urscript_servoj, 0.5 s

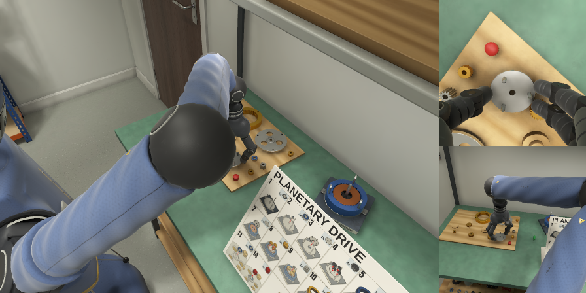R joints 142 25 -128 111 -62 38 42, 686 -107 51, 0 0 -100, -63 78 0, 55, tips 0 -39 177, 15 38 178, -15 38 178. Torso joints 340. Base. Camera 293 -747 844, 34 62 -71, 87 -49 -2
servoj([2.4791, 0.4279, -2.2259, 1.9424, -1.0799, 0.6719, 0.7258])
rq_move(163)
set_thumb([0.000, -0.039, 0.177])
set_index([0.015, 0.038, 0.178])
set_middle([-0.015, 0.038, 0.178])
set_torso([0.340])
set_base([0.000, 0.000, 0.0000])

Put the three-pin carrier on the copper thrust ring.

servoj([2.4782, 0.4275, -2.2258, 1.9418, -1.0795, 0.6714, 0.7258])
rq_move(199)
set_thumb([0.000, -0.026, 0.175])
set_index([0.015, 0.026, 0.177])
set_middle([-0.015, 0.027, 0.176])
set_base([0.000, 0.000, -0.0002])
